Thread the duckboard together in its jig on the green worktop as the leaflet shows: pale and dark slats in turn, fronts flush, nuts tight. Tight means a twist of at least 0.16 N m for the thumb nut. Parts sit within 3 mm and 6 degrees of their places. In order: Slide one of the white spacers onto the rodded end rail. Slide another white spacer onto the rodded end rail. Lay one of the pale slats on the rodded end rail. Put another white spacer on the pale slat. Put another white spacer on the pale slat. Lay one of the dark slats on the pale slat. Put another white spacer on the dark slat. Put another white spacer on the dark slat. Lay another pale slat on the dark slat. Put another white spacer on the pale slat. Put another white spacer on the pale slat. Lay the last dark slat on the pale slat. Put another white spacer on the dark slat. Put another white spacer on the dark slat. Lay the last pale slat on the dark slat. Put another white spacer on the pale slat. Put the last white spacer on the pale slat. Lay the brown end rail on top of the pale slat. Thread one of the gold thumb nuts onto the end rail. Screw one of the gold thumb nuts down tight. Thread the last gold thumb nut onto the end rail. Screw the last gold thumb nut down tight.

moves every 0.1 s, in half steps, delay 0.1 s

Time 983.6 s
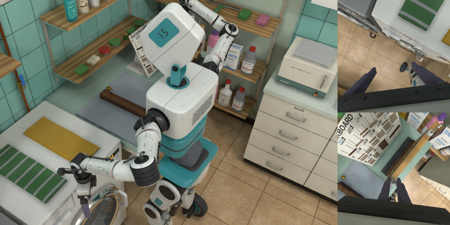C545 R527783693501600508600499498020e589748655 L427831443499600498492502600128e489731415

hold
hold
R501506502
R501516502
R501528502
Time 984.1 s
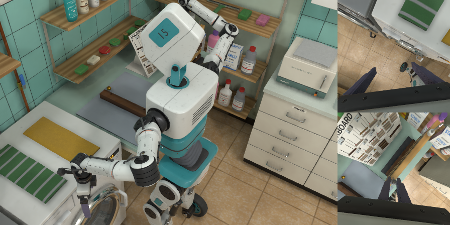C545 R527785693501600508600499498020e589749655 L427831443499600498492502600128e489731415

R501536502
R501534502
R501528502
R501516502
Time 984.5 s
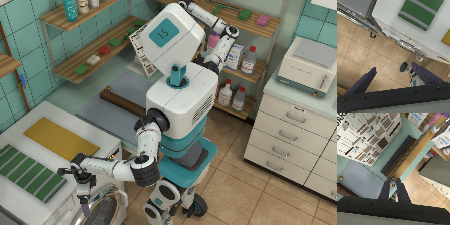C545 R527790693501600508600499498020e591752654 L427831443499600498492502600128e489731415

hold
R501502502
hold
R501502502502500499500
hold
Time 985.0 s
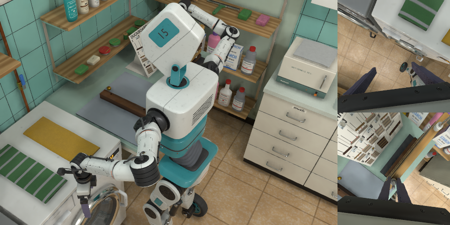C545 R527793693501600508600499498020e591753654 L427831443499600498492502600128e489731415

R501504502500500500514
hold
hold
R500500500
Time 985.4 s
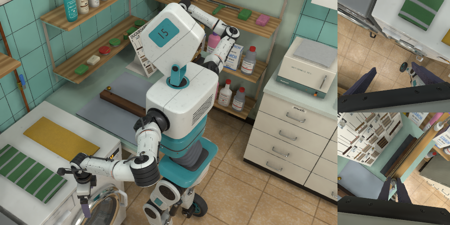C545 R527794693501600508600499498021e591753654 L427831443499600498492502600128e489731415

hold
R500494491
R500486479
R499476466
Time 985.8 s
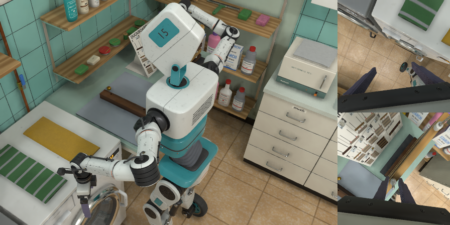C545 R527794693501600508600499498034e592753654 L428831443499600498492502600128e489731415

R500468454
R499472457
R500480470
R500490484
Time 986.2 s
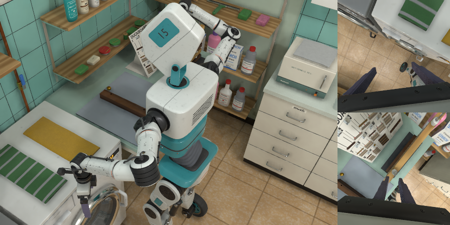C545 R527788684501600509600499498034e593753654 L428831443499600498492502600128e489731415

hold
hold
R483504491500496500500
R462508477499490498500
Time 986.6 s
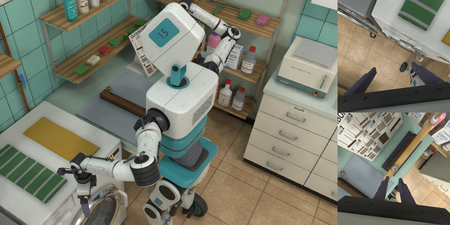C545 R527786682501600509600499498034e593753654 L428831443499600498492502600128e489731415

R441512464497484499500
R427514456496480500500
R423516451496478500500e455460509
R421522452497478502532
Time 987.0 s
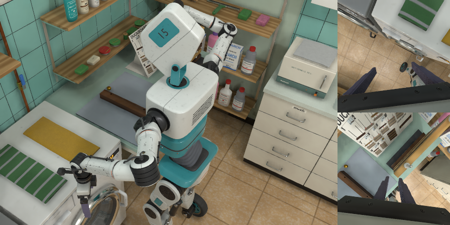C545 R515789675501600507600498509034e586747656 L428831443499600498492502600128e489731415

R425532452498476501500
R432542451498474501500
R436548451497474502500
R441552451497474502500
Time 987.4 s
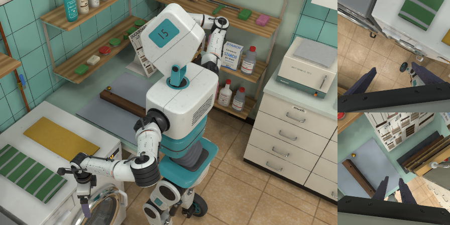C545 R501794665501600506597498525038e575741658 L428831443499600498492502600128e489731415

R442556450497474499500e446488505
R442558452498472501500
R439558452498472501500
R441556451498474501500
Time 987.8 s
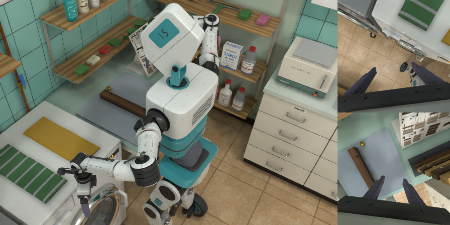C545 R486808653500600504589498546066e562738659 L427831443499600498492502600128e490731415

R441554451498474501500
R440554449498474501500e425504493
R441552451497474499500
R444552453497472499500
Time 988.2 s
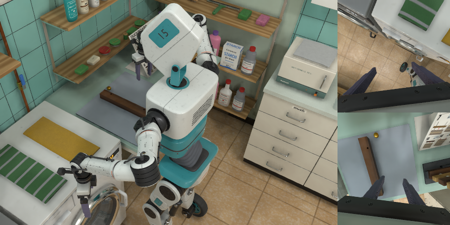C545 R472820641500600503578498563066e545739659 L428831443499600498492502600128e489731415

R443552454498472501500
R444552456498474501500
R445558455498476501500
R449562457498480501500
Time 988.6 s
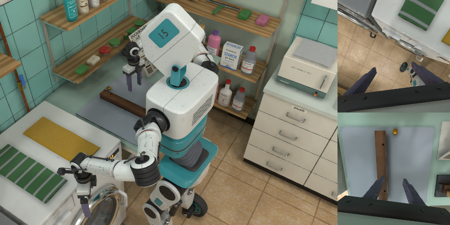C545 R460832631502600501563498578066e528744655 L428831443499600498492502600128e489731415

R458564466501486502500
R469562474501490502500
R483548486
R493530495e491510496
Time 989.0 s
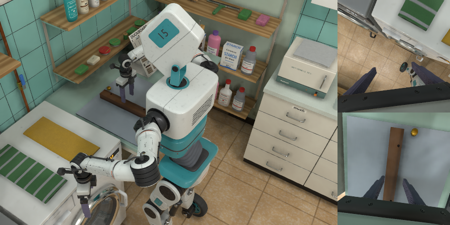C545 R450846623502600501553498585066e515752650 L427831443499600498492502600128e489731415

hold
R500502500
hold
hold
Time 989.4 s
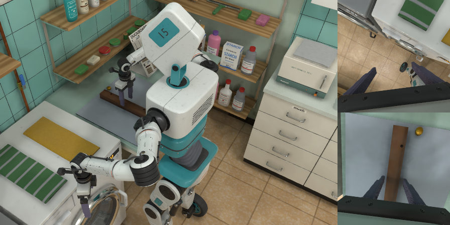C545 R449850622501600501553498585066e514753649 L428831443499600498492502600128e489731415

R501510497498498501500
R501522493
R500530496
R498532497
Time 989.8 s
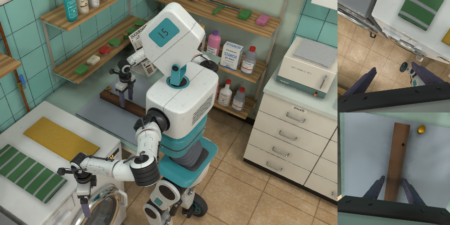C545 R449853621501600501552499586066e513755649 L428831443499600498492502600128e489731415

R499530498
R502526499
R500518500
R500510500
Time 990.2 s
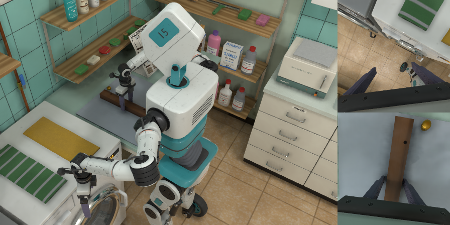C545 R449859621501600501552499585066e512758649 L428831443499600498492502600128e489731415

R500504500
hold
R500500500501500502460
R500500500501500502460
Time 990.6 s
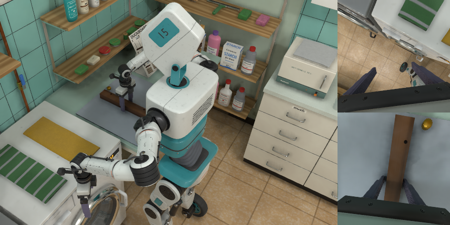C545 R449860621501600501552499585066e512759649 L428831443499600498492502600128e489731415

R500500500500500500460
R500500500
R500500500500500500460
R499500498500500500490
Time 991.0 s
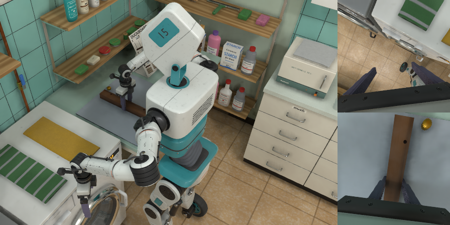C545 R449860621500600501552499585050e512759649 L428831443499600498492502600128e489731415

R500500500498500501490
R500500500498500501490
hold
hold
hold
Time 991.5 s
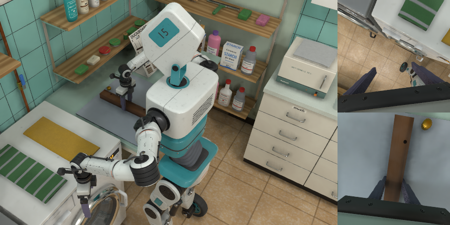C545 R449860621500600501552499585050e512759649 L428831443499600498492502600128e489731415

hold
R500480500500500500500
R500458500
R501432502
R506418506500504500500
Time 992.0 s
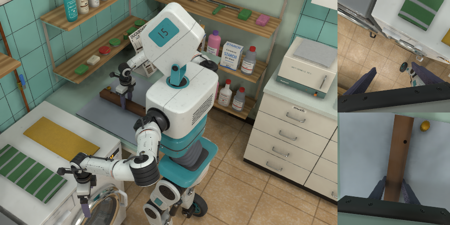C545 R449858621500600501552499585050e513757649 L427831443499600498492502600128e489731415

R514416517500508500500e529450511
R526422527500512500500
R532424533500514500500
R533424534499516498500
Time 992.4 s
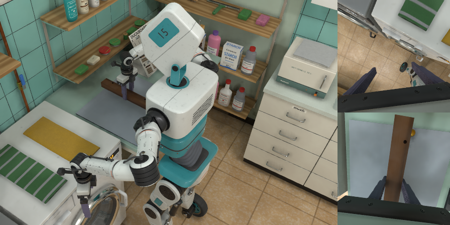C545 R453839624500600501557499582050e520747652 L427831443499600498492502600128e489731415

R532424537501516497500
R533426539502516499500
R533426539500518500500
R534426536500518500500
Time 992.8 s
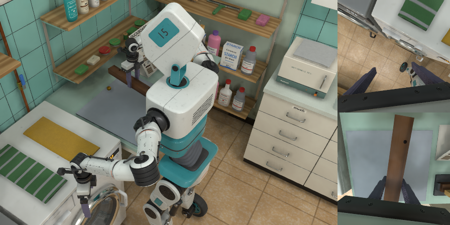C545 R460823633501600501566499575050e532740656 L427831443499600498492502600128e489731415

R532426537500516500500
R533428539502516499500e544474501
R533428539502516499500
R533428539500518500500
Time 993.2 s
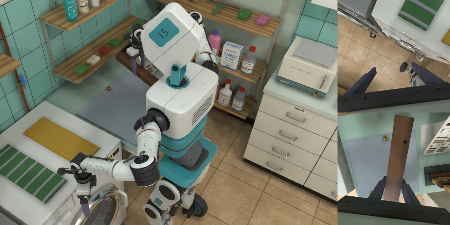C545 R467809640500600500574500567050e543735657 L427831443499600498492502600128e489731415

R533428539500518500500
R535426538500516500500
R534424536502516499500
R532424537502516499500e526478490
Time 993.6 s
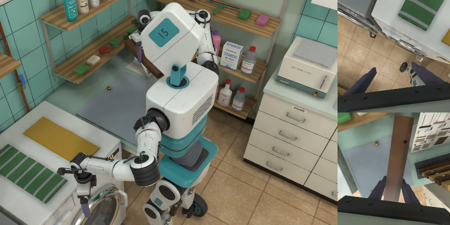C545 R474793649500600500583500556050e552732657 L428831443499600498492502600128e489731415

R533428539500516500500
R535434542500518500500
R540446547502520499500
R546462550502522499500
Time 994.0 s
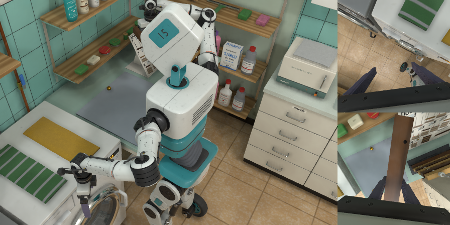C545 R482777658500600500589500545050e557728655 L427831443499600498492502600128e489731415

R551480552500526500500
R556492556500528500500
R557498558502528499500e539512501
R554500557502528499500
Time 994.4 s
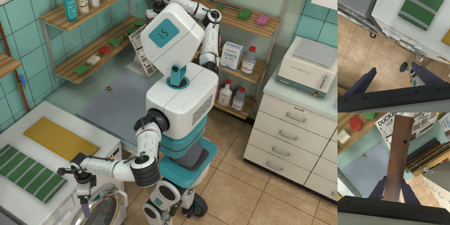C545 R494771671500600500597500525050e565730656 L428831443499600498492502600128e489731415

R553498555502528499500
R554496557500528500500
R554496557500528500500
R555498559502528499500
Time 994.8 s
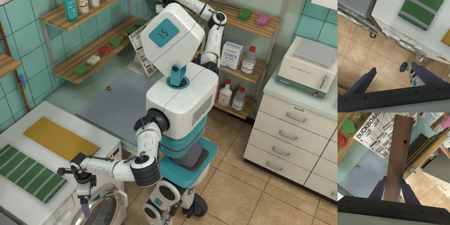C545 R507771684500600500600500504050e572733656 L427831443499600498492502600128e489731415

R555498559502528499500
R554496557502528499500e514502497
R554494557502528499500
R555492559502528499500
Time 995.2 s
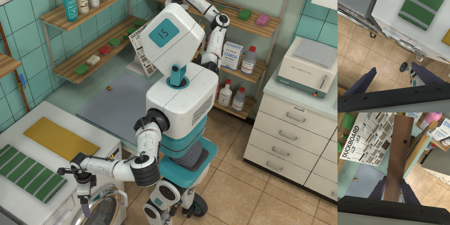C545 R519771697501600500598499482050e576736656 L428831443499600498492502600128e489731415

R555496559500530500500
R553498558502528499500
R551500554502526499500
R546502550502524499500
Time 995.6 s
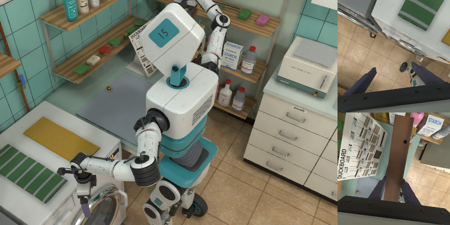C545 R532771710500600499592499461050e576736656 L428831443499600498492502600128e489731415

R532512537502518499500
R518518520502510499500
R508516507
R503510501
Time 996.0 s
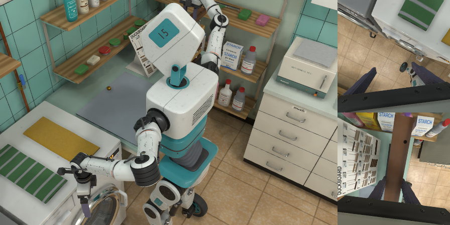C545 R540774718501600499586499448050e575737656 L428831443499600498492502600128e489731415

R499504498
hold
hold
hold
hold
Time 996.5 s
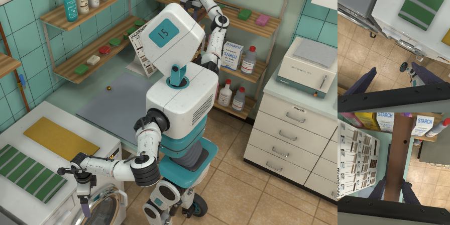C545 R540775718501600500585499448050e576738657 L428831443499600498492502600128e489731415

hold
R499496498
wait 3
R500498500
R498504501
R498508501
R499508498
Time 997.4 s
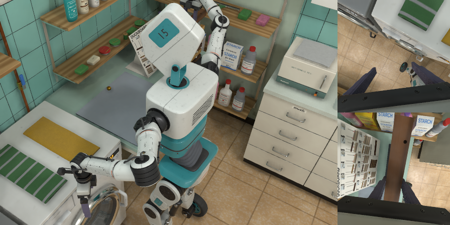C545 R540776718501600500586499448050e576738657 L428831443499600498492502600128e489731415

R499504498
R500502500
R500504500
R500504500
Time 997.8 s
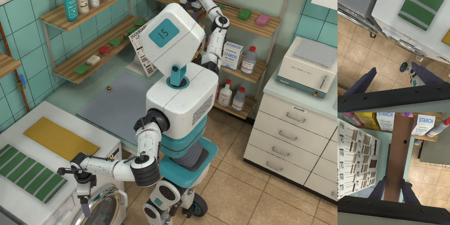C545 R540778719501600500586499448050e577739657 L428831443499600498492502600128e489731415

R500504500
R501506497
R501508497502500499500
R499506498
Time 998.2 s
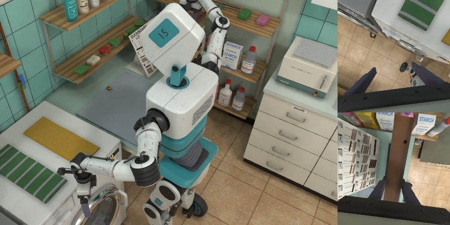C545 R540780718501600499585499448050e577740657 L428831443499600498492502600128e489731415

R498506501
R500508500
R500508500
R499508498
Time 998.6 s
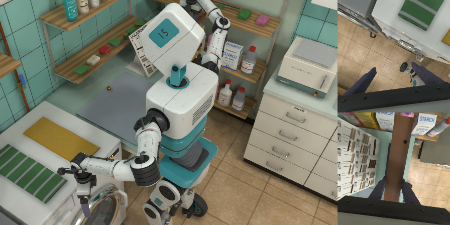C545 R540782718501600500586499448050e578741657 L428831443499600498492502600128e489731415

R499504498
hold
hold
hold
R502502499
